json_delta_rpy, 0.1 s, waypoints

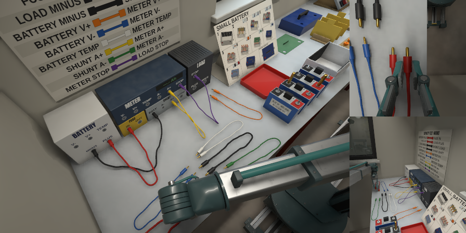R 666 -324 52, -37 1 -93, -2 100 1, 14. Base. Camera 789 -234 700, -33 -51 -80, -79 61 -6

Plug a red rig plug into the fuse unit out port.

{"arm": {"position": {"x": 1.8, "y": -14.0, "z": 60.0}, "rotation": {"roll": 0.0, "pitch": 0.0, "yaw": 8.6}, "grip": 0.00}}
